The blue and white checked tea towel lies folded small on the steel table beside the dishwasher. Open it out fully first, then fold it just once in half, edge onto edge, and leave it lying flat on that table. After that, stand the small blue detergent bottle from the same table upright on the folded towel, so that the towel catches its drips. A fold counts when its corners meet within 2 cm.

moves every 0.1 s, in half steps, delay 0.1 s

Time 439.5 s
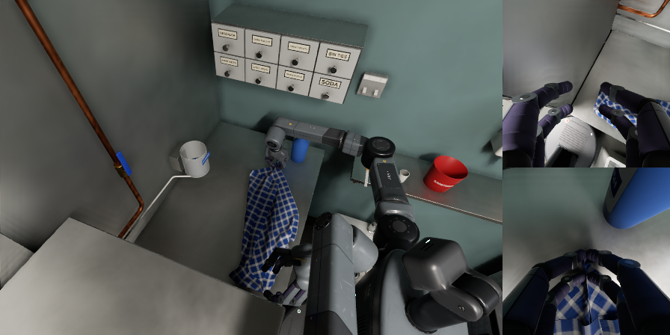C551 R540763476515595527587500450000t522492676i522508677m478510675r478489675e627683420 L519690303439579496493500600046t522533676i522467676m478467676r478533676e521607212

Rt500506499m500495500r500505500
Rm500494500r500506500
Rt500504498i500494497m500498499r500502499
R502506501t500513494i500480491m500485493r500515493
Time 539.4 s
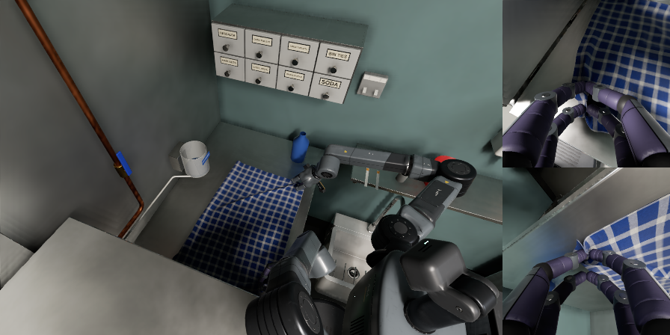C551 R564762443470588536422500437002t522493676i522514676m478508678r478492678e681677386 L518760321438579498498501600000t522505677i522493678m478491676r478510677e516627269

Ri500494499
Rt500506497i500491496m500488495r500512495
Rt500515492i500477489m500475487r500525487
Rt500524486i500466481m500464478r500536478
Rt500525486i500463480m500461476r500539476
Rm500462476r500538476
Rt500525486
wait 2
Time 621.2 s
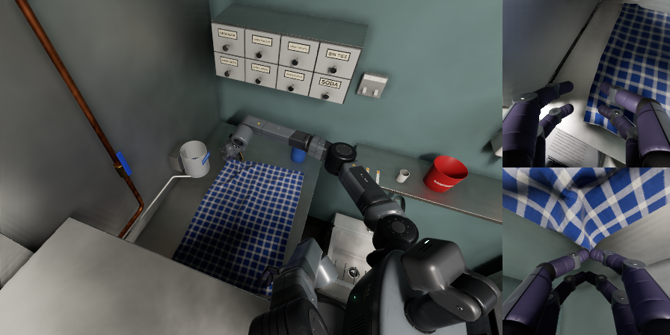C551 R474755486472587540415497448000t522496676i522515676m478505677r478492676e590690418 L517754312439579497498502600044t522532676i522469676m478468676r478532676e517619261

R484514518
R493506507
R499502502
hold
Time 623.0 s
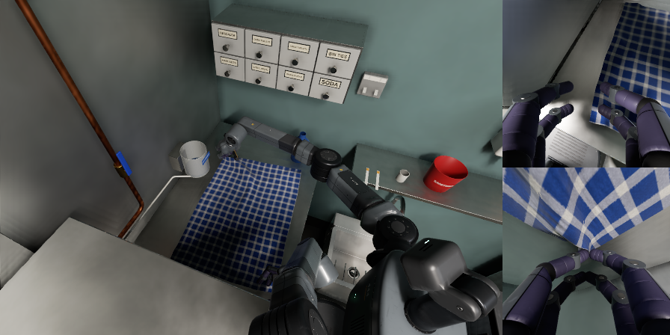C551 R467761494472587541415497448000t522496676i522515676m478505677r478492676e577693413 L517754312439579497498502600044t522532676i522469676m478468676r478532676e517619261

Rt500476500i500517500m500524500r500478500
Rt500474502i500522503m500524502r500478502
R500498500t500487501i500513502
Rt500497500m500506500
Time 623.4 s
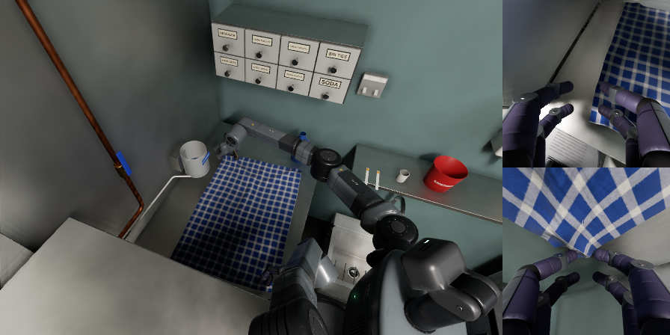C551 R467762494472587541415497448035t522473676i522527675m478524676r478475675e577693413 L517754312439579497498502600044t522532676i522469676m478468676r478532676e517619261

hold
hold
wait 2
R499498502
hold
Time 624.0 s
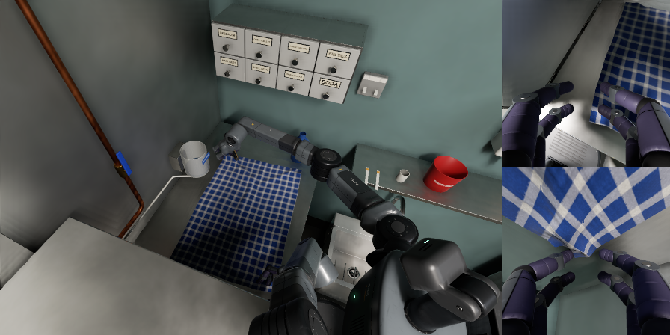C551 R467761495472587541415497448043t522469676i522531676m478530676r478470676e576693413 L517754312439579497498502600044t522532676i522469676m478468676r478532676e517619261

hold
R498496499
R498488499
R502476497
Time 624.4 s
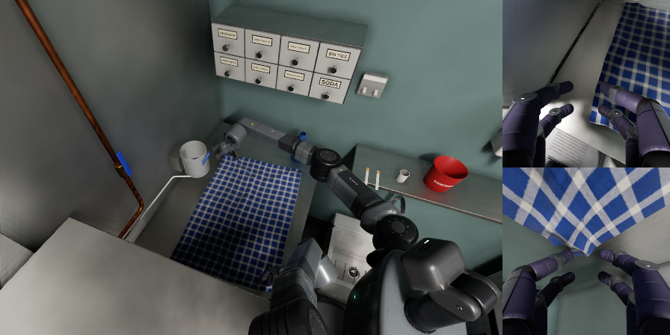C551 R467760495471587541415497448043t522469676i522531676m478530676r478470676e576692413 L517754312439579497498502600044t522532676i522469676m478468676r478532676e517619261

R509462494
R521450489498498499500
R540442480498496499500
R557440472499494497500
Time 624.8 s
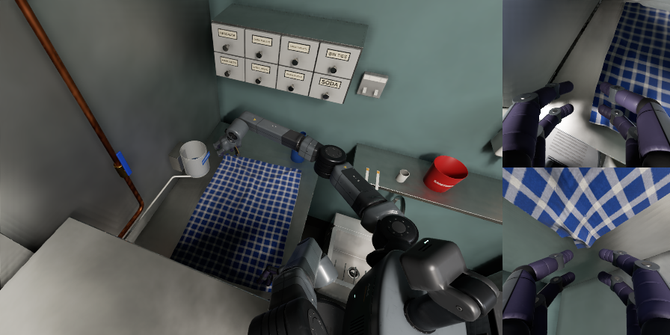C551 R471750492471587541415497447043t522469676i522531676m478530676r478470676e585689417 L517754312439579497498502600044t522532676i522469676m478468676r478532676e517619261

R570440466498494496500
R566448465496494495500
R551462475
R528478485497496498500
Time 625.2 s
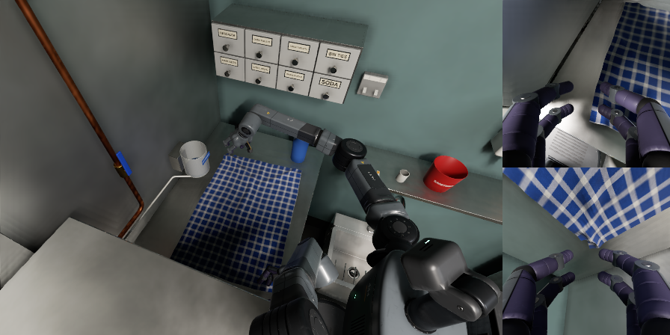C551 R485739485472588539418498443043t522469676i522531676m478530676r478469676e602685421 L517754312439579497498502600044t522532676i522469676m478468676r478532676e517619261

R510490495
R501498498
hold
hold
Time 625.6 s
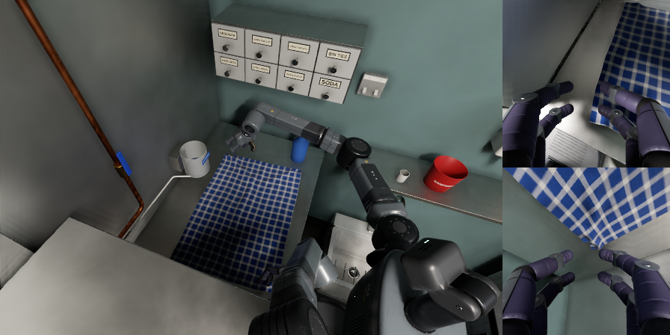C551 R486738485472588537418498442043t522469676i522531676m478530676r478469676e604685421 L517754312439579497498502600044t522532676i522469676m478468676r478532676e517619261

R519500493i500499500r500501500 L500498500t500498500i500503500m500502500r500498500
R539502486501498498500 L501498503t500493499i500510498m500509498r500491498
R566504477 L501498506501500498500t500497499i500505499m500504499r500496499
R585506468500496500500 L503500507t500501500i500498500m500499500r500501500
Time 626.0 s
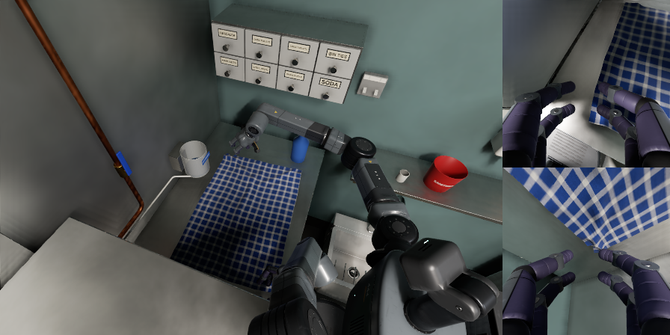C551 R495738482472588538419499442042t522469676i522530676m478530676r478470676e613684421 L517754313439580497498502600032t522527675i522475675m478474675r478526675e517619261

R596508463500496500500 L503500507501500498500t500503501i500495501
R599508462498496499500 L503498507501502498500
R599510462499494497500 L500498507501502498500r500501501
R599512462e599480469 L500500507502500497500
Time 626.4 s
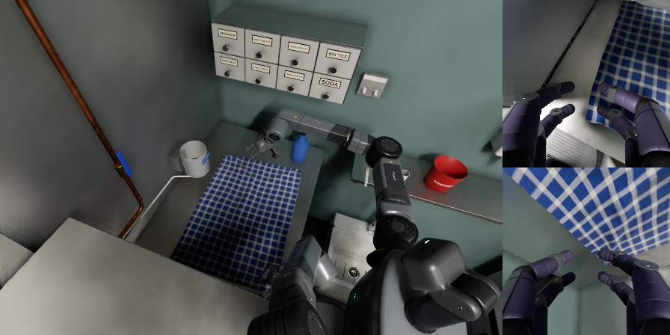C551 R514740475471588538420499439042t522469676i522530676m478530676r478470676e631682419 L518754314440580498498501600040t522530676i522471676m478471675r478530675e517620260

R598516467498496499500e593484463 L502500513500500496500
R598522471 L503500518500500496500
R598530478 L503502525501500494500
R599538481 L503504530502500492500
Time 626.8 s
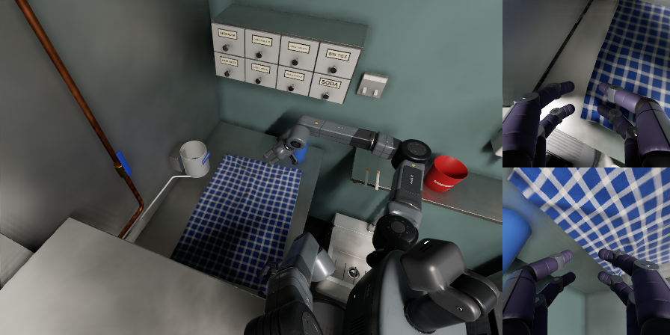C551 R535744468470588537422500437042t522469676i522530676m478530676r478470676e653677410 L518754318443582498498501600040t522530676i522471676m478470675r478530676e515621260

R593538482 L501502529501500494500
R588536484e559486450 L502502527500500493500
R569528486e544494459 L501502522501502494500
R546518491 L501502514502502497500
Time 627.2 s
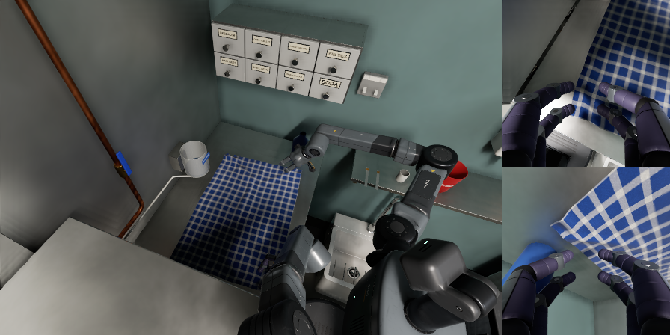C551 R556752465470588537422500438042t522469676i522530676m478530676r478470676e669672399 L519755324448585499498500600040t522530676i522471676m478470675r478530676e513624261

R522508495 L500500507501500498500
L499500502
hold
hold
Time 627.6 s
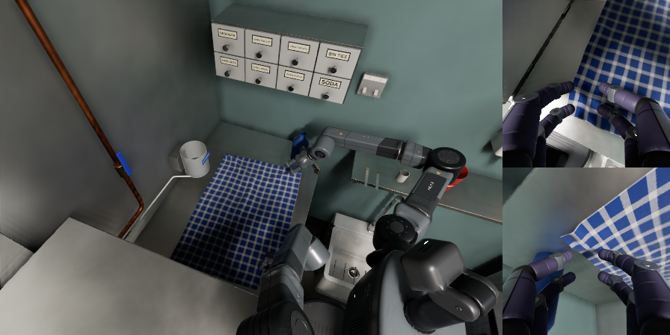C551 R560754464470588537422500437042t522469676i522530676m478530676r478470676e673672395 L519755326449586500499500600040t522530676i522471676m478470675r478530676e512625261

L499512497
L498522496
L497528498
L497528498
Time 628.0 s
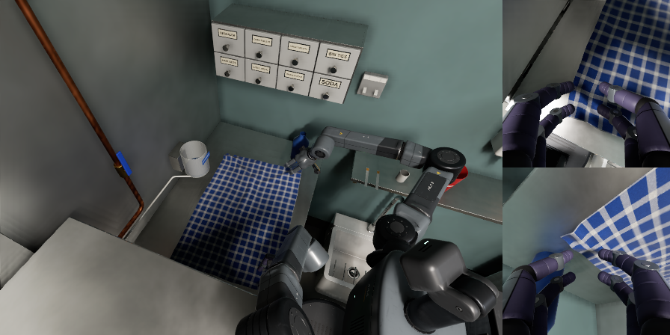C551 R560754464470588537422500437042t522469676i522530676m478530676r478470676e673672395 L518758325449586500499500600040t522530676i522471676m478470675r478530676e512626262

R500500500 L499522497
L501512498
hold
L501504498
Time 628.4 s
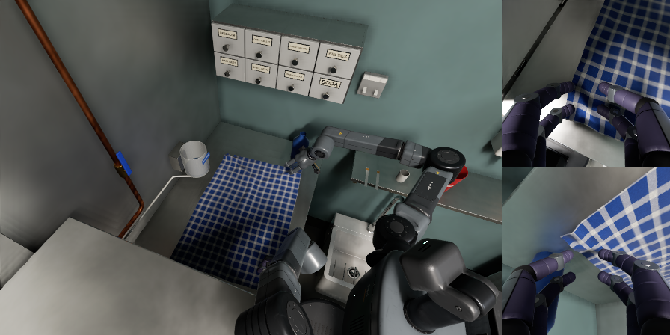C551 R560754464470588537422500437042t522469676i522530676m478530676r478470676e673672395 L518762325448586500498499600040t522530676i522471676m478470675r478530676e512628265

Lm500500501
hold
Lt500495500i500504500m500503501r500496500
Li500505500m500504500r500495500
Lt500495500i500505500m500505500r500495500
Lt500495500i500505500m500505500r500495500
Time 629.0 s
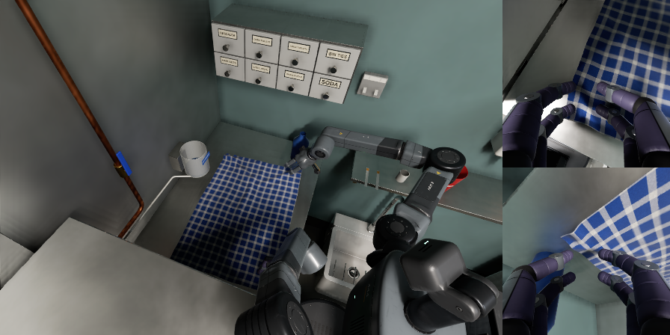C551 R560754464470588537422500437042t522469676i522530676m478530676r478470676e673672395 L518762325449586499499500600031t522525676i522475676m478472676r478526676e512628265

Lt500495500i500505500m500505500r500495500
Lt500495500i500505500m500505500r500495500
Lt500495500i500505500m500505500r500495500
Lt500495500i500505500m500504500r500495500
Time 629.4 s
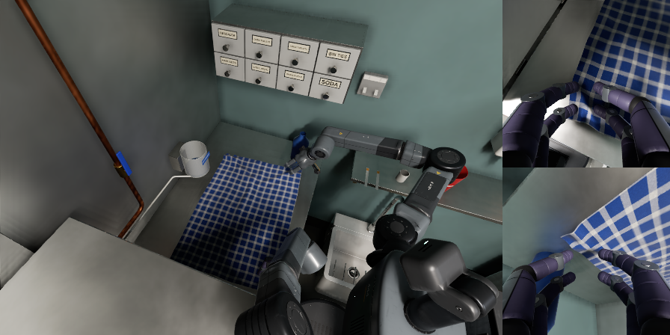C551 R560754464470588537422500437042t522469676i522530676m478530676r478470676e673672395 L518762325449586500499499600020t522519676i522480676m478477676r478522676e512628265

Lt500495500i500505500m500504500r500495500
Lt500495500i500505500m500504500r500495500
Lt500495500i500505500m500504500r500495500
Lt500495500i500505500m500504500r500495500
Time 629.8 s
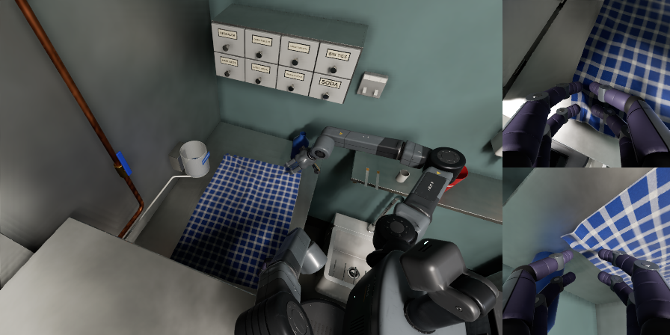C551 R560754464470588537422500437042t522469676i522530676m478530676r478470676e673672395 L518762325449586500498499600008t522513676i522486676m478482675r478518676e512628265

Lt500495500i500505500m500504501r500495500
Lt500495500i500505500m500504501r500495500
Lt500495500i500505500m500504500r500495500
Lt500494500i500506500m500505500r500495500
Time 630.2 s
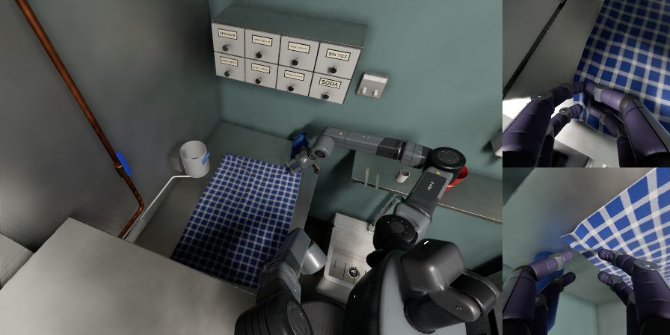C551 R560754464470588537422500437042t522469676i522530676m478530676r478470676e673672395 L518762325449586500499499600000t522507677i522490677m478486676r478513676e512628265

Li500507499m500505500r500494500
Li500508499m500505500
Li500508498m500505500r500494500
Lm500506499r500493499
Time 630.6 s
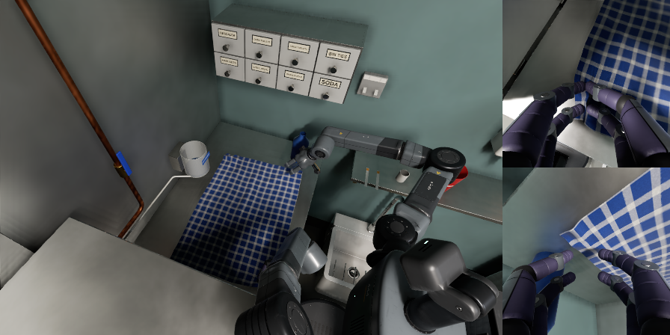C551 R560754464470588537422500437042t522469676i522530676m478530676r478470676e673672395 L518762326449586500498499600000t522506678i522491679m478489677r478511677e512628265

Lm500507499r500492499
Lt500495497m500504498r500496498
Lt500488495i500517493m500513495r500487494
Lt500481490i500528485m500524487r500475487
Lt500473485i500539476m500535480r500464479
Lt500472484i500540475m500536479r500463478
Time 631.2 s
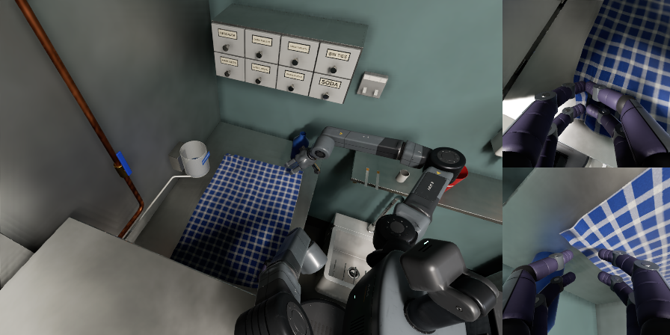C551 R560754464470588537422500437042t522469676i522530676m478530676r478470676e673672395 L518762325449586500498499600000t522505677i522492678m478490677r478510677e512628265

Lm500536479
hold
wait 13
R503512499 L502500504
R507526500 L505496510
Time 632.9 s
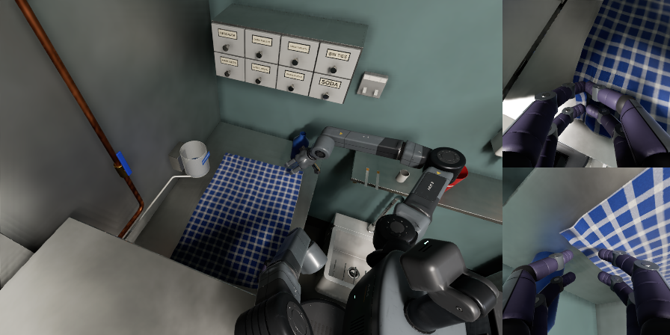C551 R560754464470588537422500437042t522469676i522530676m478530676r478470676e673672395 L518762325449586500498499600000t523505677i522492678m478490676r478509677e512628265

R507532500 L507492516
R507532500 L508492517
R504526498 L507494511
R501518498 L505498508
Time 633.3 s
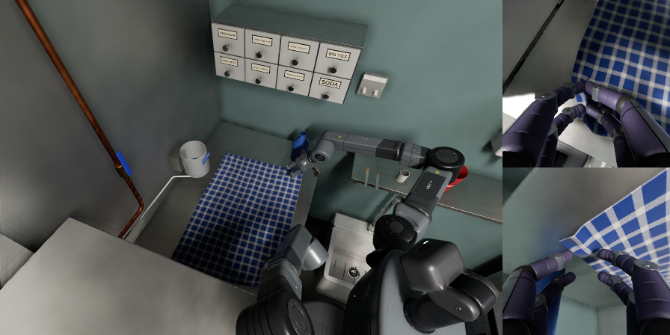C551 R562761464471588537422500438042t522469676i522530676m478530676r478470676e672671396 L520760329449586500499500600000t523505677i522492678m478490677r478509677e513628267

hold
hold
R500504500
hold
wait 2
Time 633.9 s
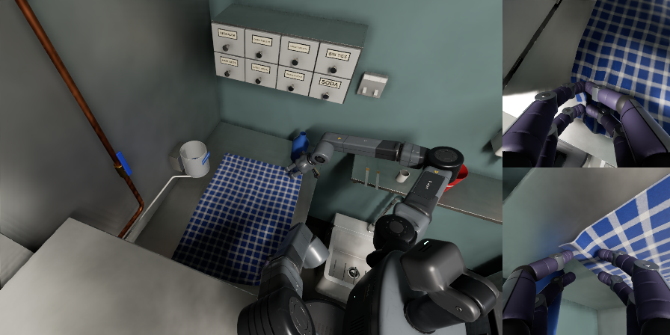C551 R561762464470588536422499438041t522469676i522530676m478530676r478470676e672671396 L520760329449586500499499600000t523505677i522492678m478490677r478509677e513629267

Ri500501501
L501500503
Rt501501500
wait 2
Rm500499500
Rt500504500i500495500m500495500r500505500
hold
Rt500504500m500495500r500505500
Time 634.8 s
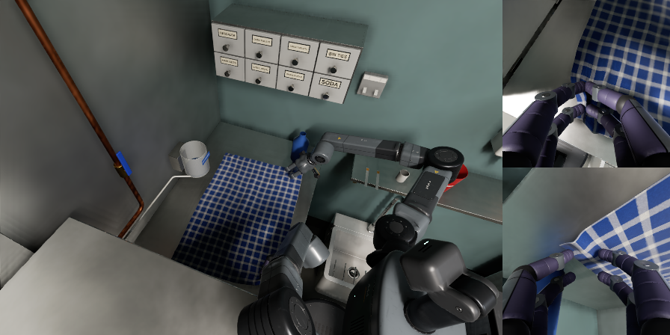C551 R561762464470588536422499438040t523471676i522530676m478529676r478471676e672671396 L520760330449586500499499600000t523505677i522492678m478490677r478509677e513629267

Rt500504500i500495500m500495500r500505500
Rt500504500i500495500m500495500r500505500
Rt500504500i500495500m500495500r500505500
Rt500504500i500495500m500495500r500505500
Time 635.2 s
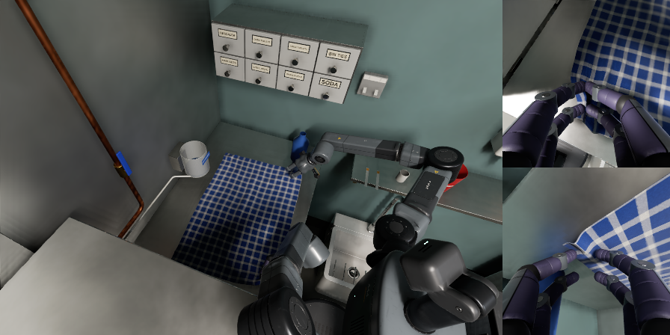C551 R561762464470588536422499438029t522476676i522525676m478523676r478478676e672671396 L520760330449586500499499600000t523505677i522492678m478490677r478509677e513629267

Rt500504500i500495500m500495500r500505500
Rt500504500i500495500m500495500r500505500
Rt500504500i500495500m500495500r500505500
Rt500504500i500495500m500495500r500505500
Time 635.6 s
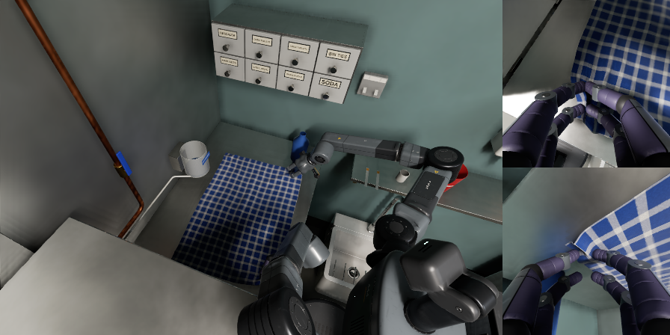C551 R561762464470588537422500438020t522481676i522520676m478517676r478484676e672671396 L520760330449586500499499600000t523505677i522492678m478490677r478509677e513629267

Rt500504500i500495500m500495500r500505500
Rt500504500i500495500m500495500r500505500
Rt500504500i500495500m500495500r500505500
Rt500504500i500495500m500495500r500505500
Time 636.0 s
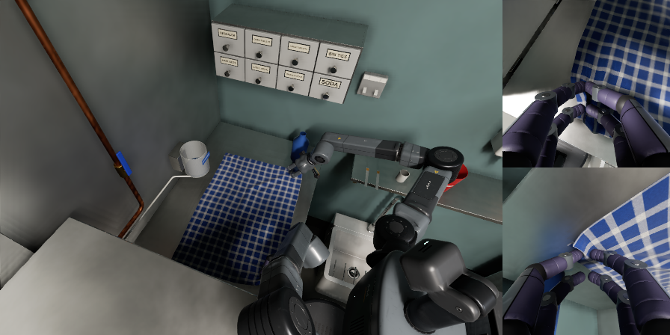C551 R561762464470588537422500438011t522485676i522515676m478511676r478489676e672671396 L520760330449586500499499600000t523505677i522492678m478490677r478509677e513629267

Rt500504500i500495500m500495500r500505500
Rt500505500i500495500m500494500r500506500
Rt500505500i500495500m500493499r500506499
Rt500505500i500494500
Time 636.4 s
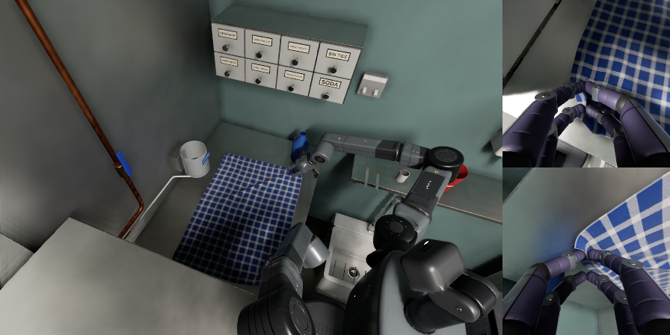C551 R561762464470588536422499438003t522490676i522512676m478508677r478492677e672671396 L520760330449586500499499600000t523505677i522492678m478490677r478509677e513629267

Rt500506500i500494500r500506498
Rt500504499i500497499
Rt500512494i500483492m500481491r500519491
Rt500520489i500470484m500469483r500532483
Rt500526485i500461477m500461475r500540475
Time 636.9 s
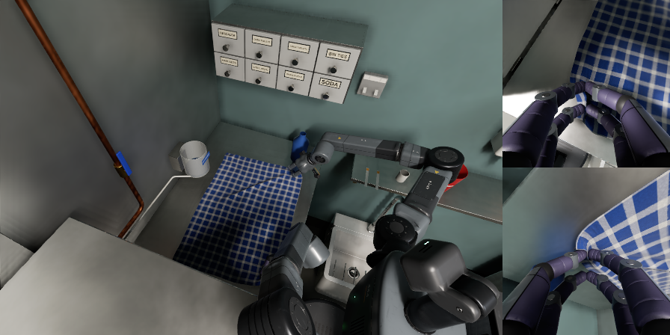C551 R561762464470588536422499438000t522493677i522512677m478507678r478494678e672671396 L520760330449586500499499600000t523505677i522492678m478490677r478509677e513629267

Ri500462478
Rr500538476
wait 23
R500502500 L500496500
R502486497 L498482496499500502500
R504464490503500499500e517500484 L495462492499500506500e513474487
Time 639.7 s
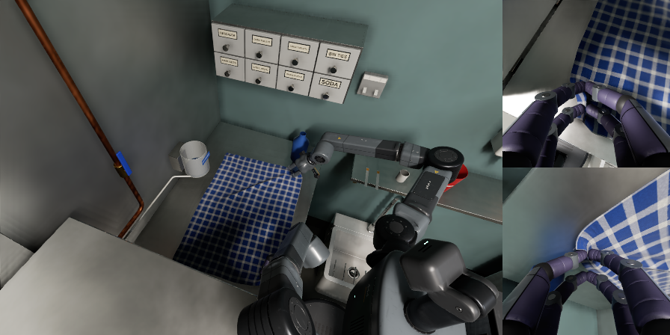C551 R561762464470588536422500438000t522493676i522512677m478506677r478494677e672671396 L520759329448586500499500600000t523505677i522492678m478490677r478509677e513629267

R504430482503500502500t500520489i500469484m500468482r500531482e526498474 L494436487498498511500e520460475
R506406475505500503500t500514493i500477490m500477489r500523489e530494467 L493414481497496512500e520454463
R507396474505500503500e528494466 L489404479498498515500
R504394474505500503500t500517492i500474488m500473486r500526486e524494468 L488402478497498517500
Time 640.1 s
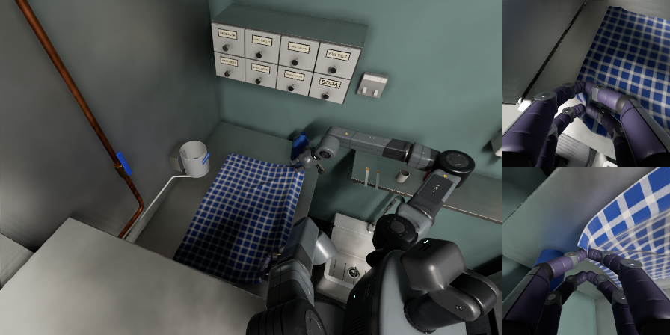C551 R563742459469586539422500437000t522492677i522511677m478507678r478494678e679670389 L518741326440580498497501600000t523505677i522492678m478490677r478509677e518618258

R505396477505500503500t500519490i500471485m500470483r500530483e523498470 L488402481496498514500
R505396477504500505500t500521489i500468483m500467481r500533481e518500474 L492400483497498512500
R503394480506500506500t500524487i500465480m500464478r500536478e516500477 L493398484499498509500
R502392482506500506500t500526486i500462478m500461476r500538476e511506486 L493396484501498506500
